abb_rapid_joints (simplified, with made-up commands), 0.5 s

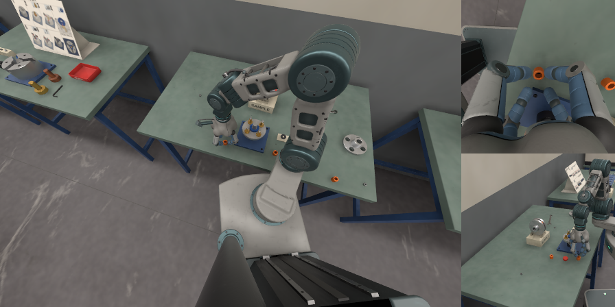R joints 34 -89 9 127 0 44 98, 369 153 54, 0 -1 -100, 73 -68 1, 37, tips 0 -28 157, 28 0 158, 0 28 157, -28 0 158. Torso joints 584. Base. Camera 1 159 684, 42 -4 -91, -9 -100 0
MoveAbsJ [33.5,-88.8,9.2,127.4,0.3,44.0,97.8], v10, fine, tool0;
g_MoveTo 37.5;
Set_thumb [0.0,-28.3,157.1];
Set_index [27.7,0.0,157.6];
Set_middle [0.0,28.2,157.0];
Set_ring [-27.8,0.0,157.7];
Set_torso [584.3];
Set_base [0.0,0.0,0.0];

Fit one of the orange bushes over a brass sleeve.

MoveAbsJ [33.7,-88.7,10.5,128.0,0.2,41.8,97.5], v20, fine, tool0;
g_MoveTo 36.4;
Set_thumb [0.0,-27.3,157.1];
Set_index [24.7,0.0,156.6];
Set_middle [0.0,27.2,157.0];
Set_ring [-24.8,0.0,156.7];
Set_base [0.2,0.0,0.0];
